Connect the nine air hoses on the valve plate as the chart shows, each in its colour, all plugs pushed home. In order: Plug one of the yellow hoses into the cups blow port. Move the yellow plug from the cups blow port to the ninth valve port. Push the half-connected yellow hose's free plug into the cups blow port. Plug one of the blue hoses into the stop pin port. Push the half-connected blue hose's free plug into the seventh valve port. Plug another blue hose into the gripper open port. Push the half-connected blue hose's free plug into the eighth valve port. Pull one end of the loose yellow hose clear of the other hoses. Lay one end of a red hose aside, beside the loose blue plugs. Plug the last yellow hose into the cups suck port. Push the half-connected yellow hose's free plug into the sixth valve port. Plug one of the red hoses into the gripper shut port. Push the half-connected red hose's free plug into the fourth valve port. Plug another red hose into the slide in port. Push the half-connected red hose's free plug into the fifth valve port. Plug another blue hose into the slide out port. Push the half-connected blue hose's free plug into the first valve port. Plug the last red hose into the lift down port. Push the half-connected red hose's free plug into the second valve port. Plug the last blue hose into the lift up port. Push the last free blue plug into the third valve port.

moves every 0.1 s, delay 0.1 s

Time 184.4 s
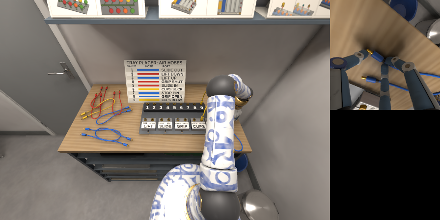C550 R603677379501600502507502400030t500451646i509505648m491504648e546572335 E500550

Rm503500498
Ri502504500m497502500
Ri502503500
Ri503502500m497502500
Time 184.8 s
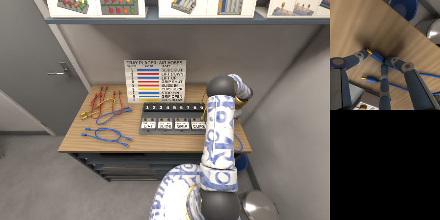C550 R603677379501600502507502400031t500451646i509506647m489505647e546572335 E500550

Ri503501500m497502500
Ri504500500m497502500
Ri504501500m497502500
Ri505502501m495503501
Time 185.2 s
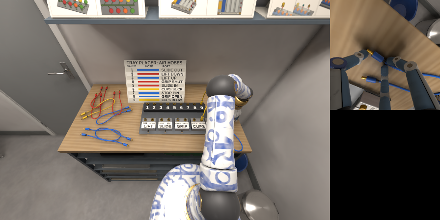C550 R603677379501600502507502400035t500451646i512507647m487507647e547572335 E500550

Ri505502501m496502501
Ri505503501
Ri506503502m496502502
Ri506504502m495502502
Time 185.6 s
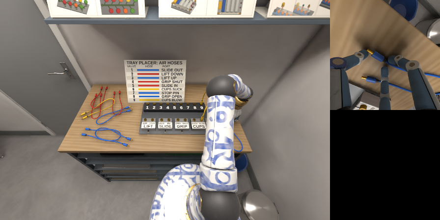C550 R603677379501600502507502400041t500451646i516509648m484508647e547572335 E500550

Ri506504502
hold
R500496499i503502501
R500487498
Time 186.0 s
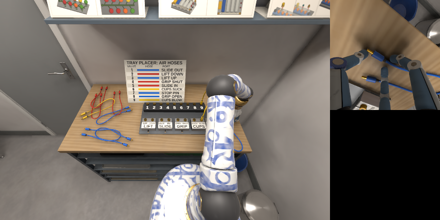C550 R603677379501600502507502400045t500451646i520511649m482509648e546572335 E500550

R501484498i497498499m502500499
R500490499i497498498m502500498
R500502501i498499499m501501499
Ri499500499m500501499
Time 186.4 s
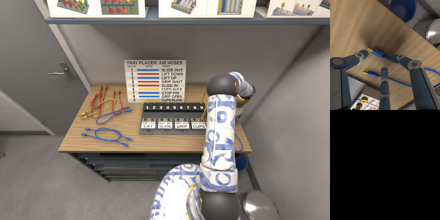C550 R604672378501600503507503400044t500451646i519510648m482510648e546569334 E500550

Ri500500499m500501499
hold
hold
R489483502t500503501i502501500m498501500
